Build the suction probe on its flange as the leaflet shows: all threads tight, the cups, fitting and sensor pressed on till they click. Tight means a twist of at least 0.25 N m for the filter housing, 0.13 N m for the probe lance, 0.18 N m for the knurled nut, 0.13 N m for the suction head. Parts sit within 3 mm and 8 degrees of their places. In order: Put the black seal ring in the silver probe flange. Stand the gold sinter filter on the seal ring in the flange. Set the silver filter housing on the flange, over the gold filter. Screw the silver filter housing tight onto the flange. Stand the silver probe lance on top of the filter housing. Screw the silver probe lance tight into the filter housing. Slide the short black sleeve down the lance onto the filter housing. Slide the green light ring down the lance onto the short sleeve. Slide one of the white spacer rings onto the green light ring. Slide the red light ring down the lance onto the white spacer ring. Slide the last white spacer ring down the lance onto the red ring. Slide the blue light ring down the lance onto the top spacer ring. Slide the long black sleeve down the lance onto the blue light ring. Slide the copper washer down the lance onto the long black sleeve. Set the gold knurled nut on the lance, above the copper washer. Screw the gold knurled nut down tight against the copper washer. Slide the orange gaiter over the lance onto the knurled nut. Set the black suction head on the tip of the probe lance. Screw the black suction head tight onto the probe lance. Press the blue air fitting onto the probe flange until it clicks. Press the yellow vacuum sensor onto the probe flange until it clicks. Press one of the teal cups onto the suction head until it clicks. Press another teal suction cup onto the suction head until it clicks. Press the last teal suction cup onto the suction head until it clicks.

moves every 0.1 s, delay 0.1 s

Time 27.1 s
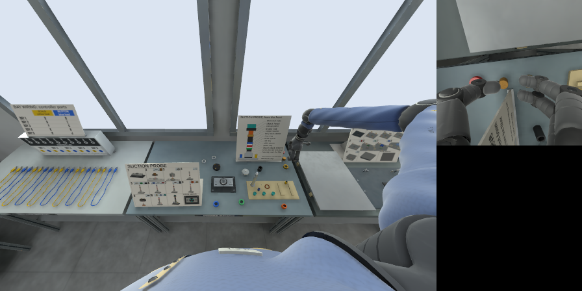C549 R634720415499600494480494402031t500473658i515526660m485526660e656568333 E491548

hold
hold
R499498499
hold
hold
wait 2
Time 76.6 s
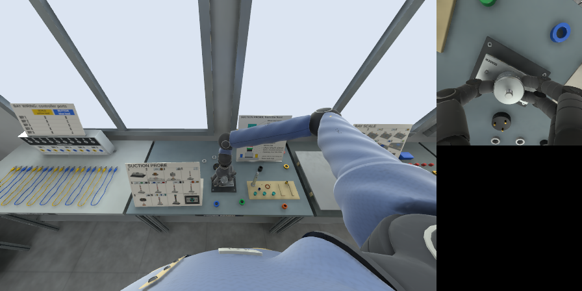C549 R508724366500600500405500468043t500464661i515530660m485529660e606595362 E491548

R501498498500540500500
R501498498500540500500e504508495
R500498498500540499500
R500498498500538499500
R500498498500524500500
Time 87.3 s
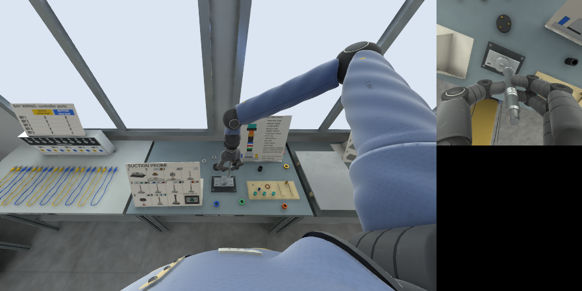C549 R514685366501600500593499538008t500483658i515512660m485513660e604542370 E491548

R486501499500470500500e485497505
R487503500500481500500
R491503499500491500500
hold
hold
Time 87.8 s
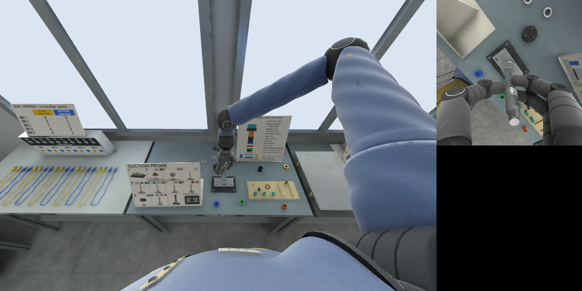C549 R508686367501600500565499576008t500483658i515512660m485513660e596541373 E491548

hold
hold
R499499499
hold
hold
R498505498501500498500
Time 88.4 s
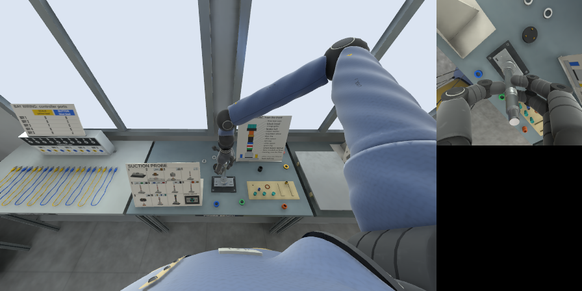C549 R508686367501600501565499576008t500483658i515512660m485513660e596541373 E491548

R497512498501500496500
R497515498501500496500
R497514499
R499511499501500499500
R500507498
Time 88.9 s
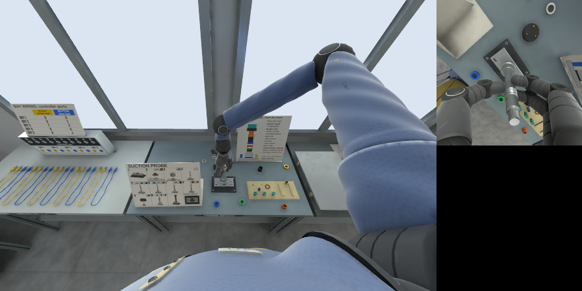C549 R507693367505600502565495576008t500483658i515512660m485513660e591545375 E491548

R499502499
R499502499
hold
hold
R499502499501521501500
R499502500501542502500
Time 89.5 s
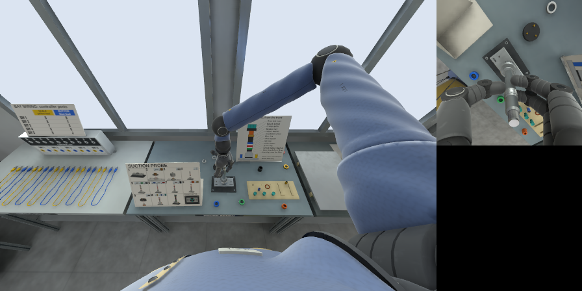C549 R507694367505600502565495576007t500483658i515511659m485513660e589546375 E491548

R499502500501552503500t500505499i500497499m500492496e516516496
R499502500501553503500
R499502500501553502500
R499502500501553502500e516517495
R499502500501553502500
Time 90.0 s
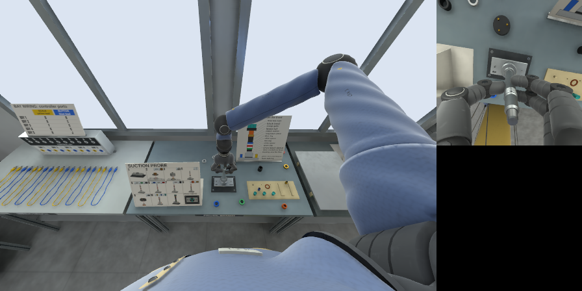C549 R507694367503600500600497500008t500483658i515511659m485514660e596552374 E491548

R499502500500553502500
R499502501500553502500e514516494
R500502500500552501500
R500502500500552500500e508513496
R500502500500551500500
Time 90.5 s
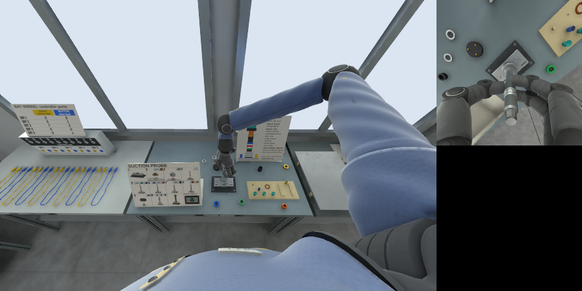C549 R507694367500600500559500419008t500483658i515511659m485514660e602560371 E491548

R500502500501551500500
R500502500501551500500e507513496
R500501500500552500500
R499501500500551500500
R500500500500550500500e506511496
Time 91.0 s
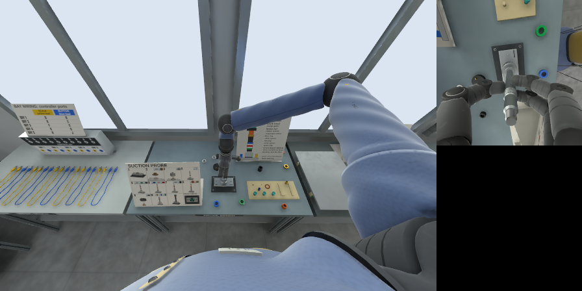C549 R508694367500600500471500404008t500483658i515512659m485514660e606565370 E491548

R500500500500551499500
R499500500500551499500
R499499499500551500500e505511496
R499499499500551500500
R499499500500551500500e503508497
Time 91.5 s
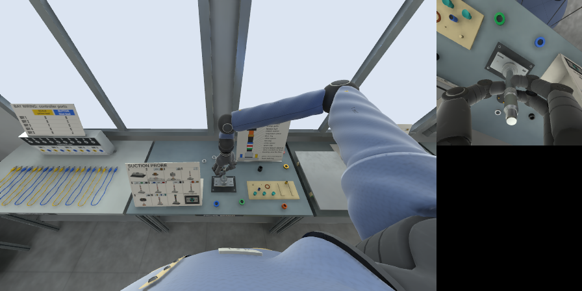C549 R508694367500600500407500464008t500483658i515512659m485514660e608571368 E491548

R499498500500551500500
R499498500500551500500
R499497500500552500500e503507497
R499497500500551500500
R499497500500551500500
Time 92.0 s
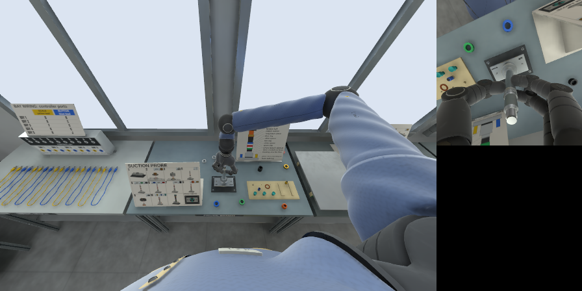C549 R508694366500600500415500552008t500483659i515511660m485514660e609575366 E491548

R499497499499551500500e503507497
R499496500500538500500
R499496500500518500500
hold
hold
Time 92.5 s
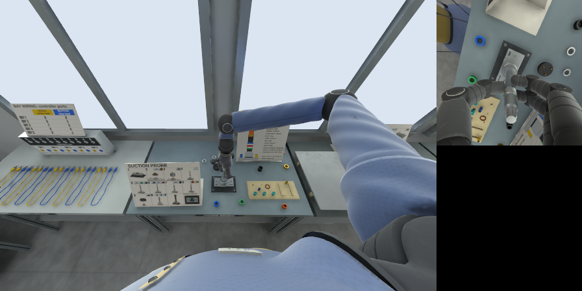C549 R508693366500600500469500595008t500482659i515511660m485514660e610578365 E491548

R499498500500501500500t500504498i500497498m500494496e501497500
R499499500500503500500t500501500i500499500m500498499e499491502
R499499500500504500500t500499500i500501500m500501500e500490502
R500499499500500500500t500498500i500503500m500503500e499490502
R500499499500482500500t500497500i500505500m500504500e499490502
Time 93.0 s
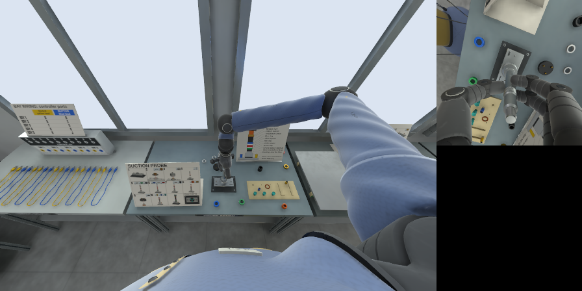C549 R507694366500600500473500596009t500481659i515511660m485514660e609575367 E491548

R500499500500463500500t500496500i500506500m500506500
R500499500500453500500t500494499i500511500m500507500
R501499499500451500500t500496499i500507500e499492501
R500498499501451500500t500499499
R499498500501452500500t500501500m500501500
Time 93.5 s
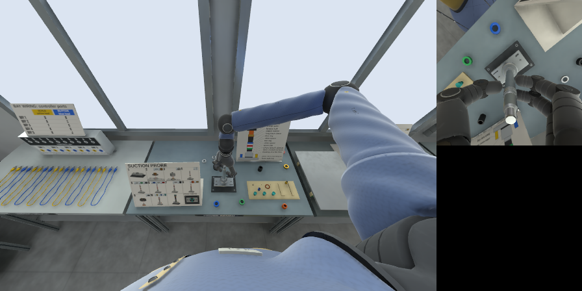C549 R508694366500600500422500563024t500475659i515521660m485521660e608570368 E491548

R499499499500452500500e498490502
R499499500500452500500
R499498500500451500500
R499499500500450500500e497490502
R500499500500449500500
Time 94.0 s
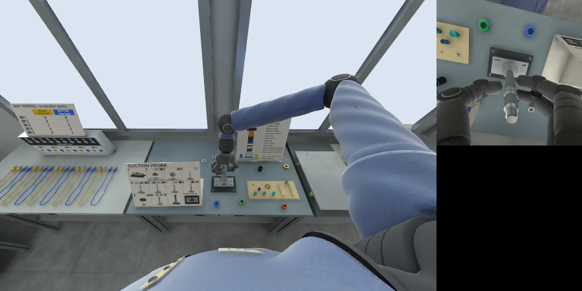C549 R508693367500600500402500480024t500476659i515522660m485522660e606565369 E491548

R499498500501449500500
R499498499501451500500
R498498499500453500500
R498499499500454500500
R498499499500453500500
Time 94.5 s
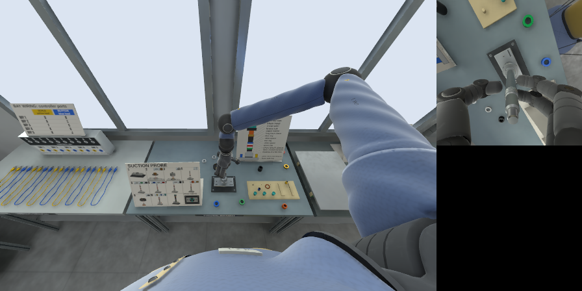C549 R508693367500600500455500410024t500476659i515522660m485522660e604560370 E491548

R499499499501451500500
R498498499501450500500
R498498498500450500500
R498499498500450500500e495489502
R499499498500449500500
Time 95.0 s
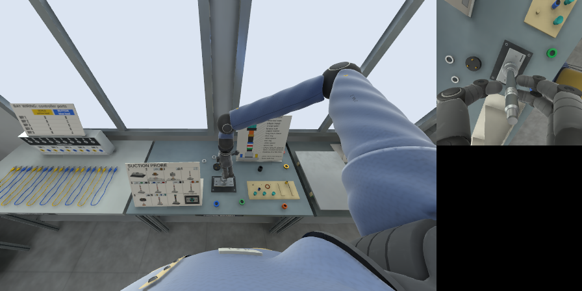C549 R507693367500600500541500409024t500476659i515522660m485522660e602556371 E491548

R499499498501450500500
R499499498501450500500e495489502
R499498498500450500500
R498498498500449500500
R499498498500449500500e493487502
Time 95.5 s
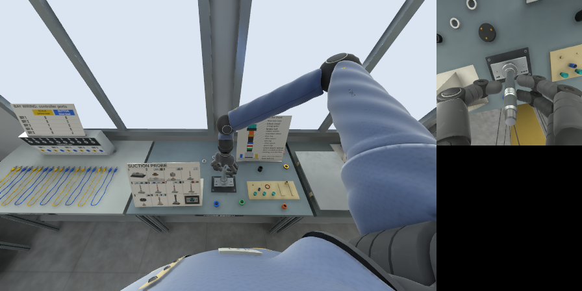C549 R507694367500600500598500478024t500476659i515522660m485522660e598550373 E491548

R500499498500450500500
R500499498500450500500
R500499497500450500500t500501500i500499500m500499500e494489501
R500498498500449500500t500505500i500495500m500495500
R500498498500450500500
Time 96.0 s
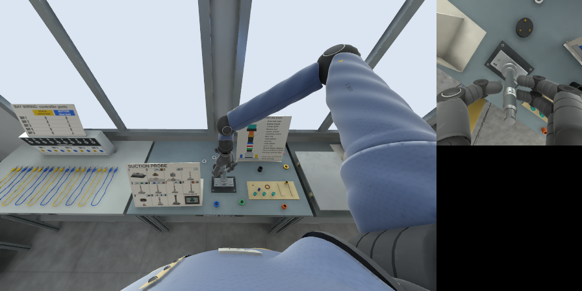C549 R507694366500600500576500565024t500476659i515522660m485522660e593544374 E491548

R500498499500456500500t500504500i500495500m500495500e493487501
R500499498500472500500t500499500i500495500m500495500
R499498499500489500500t500498500i500495500m500495500
R500499499500499500500i500495500m500495500
R500499499500508500500i500495500m500495500
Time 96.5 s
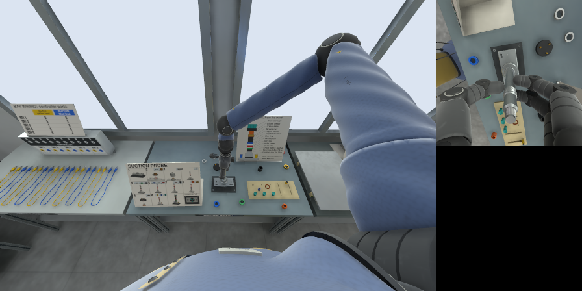C549 R507694366500600500524500597014t500479659i515515660m485515660e590538375 E491548

R499499499500526500500i500500499m500495500
R498499499500542500500i500501500m500495500
R498499499500549500500t500503499i500499499m500499499
R498499498500550500500t500506498i500496499m500497497e510513498
R498499499500550500500t500508497i500494498m500495496
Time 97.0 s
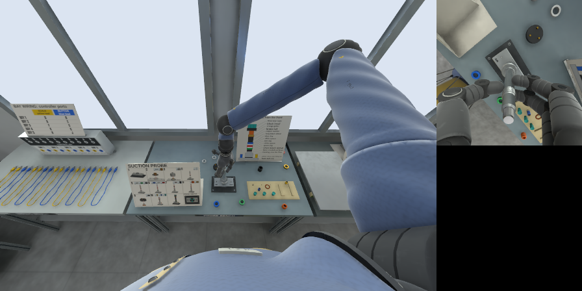C549 R507694366500600500569500572011t500478659i515513660m485511661e593543374 E491548

R498499500500550500500t500507497
R498499500500550499500
R498499500500549499500
R498499501500549500500i500494497e508511498
R498499501500550500500
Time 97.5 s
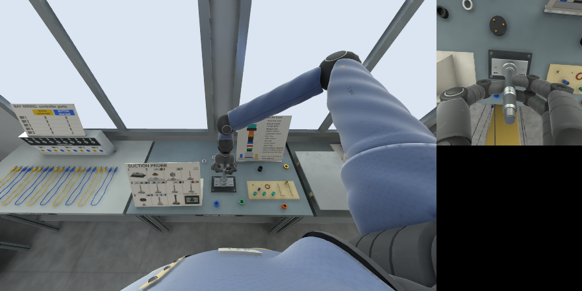C549 R507694367500600500600500490009t500481658i515512660m485512661e597550373 E491548

R499499501501550500500
R499499501501550500500e510512497
R499499501500550500500
R499499501500550500500
R500499501500549500500e509512496
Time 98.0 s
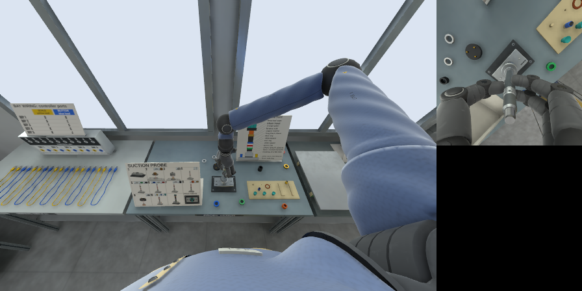C549 R507693367500600500554500416009t500481658i515512660m485512661e601555372 E491548

R500499501500550500500
R500499501500550500500
R500499501500550500500e509511496
R500499501501550500500
R500499500501550500500
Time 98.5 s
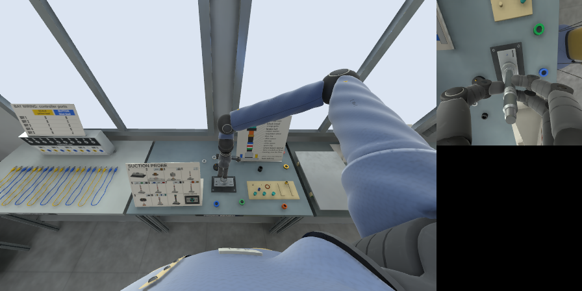C549 R508694367500600499467499406009t500482658i515513660m485512661e604562370 E491548

R501499500500550500500e506510496
R501499500500549500500
R500499500500550500500
R500499499500550499500
R500499499500550499500e505510497
